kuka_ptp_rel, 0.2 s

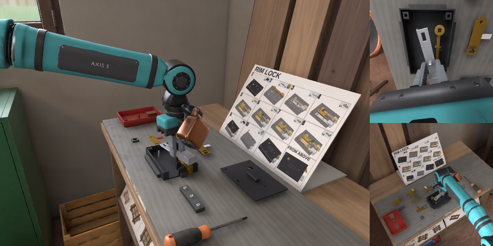R joints 6 7 98 0 75 68, 721 -65 78, 0 0 -100, 96 27 0, 22. Camera 464 -708 478, 37 84 -41, 92 -40 0

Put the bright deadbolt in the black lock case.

PTP_REL {A1 -0.06, A2 -1.11, A3 1.34, A4 -0.11, A5 -0.17, A6 6.55}
GRIP(0.0)
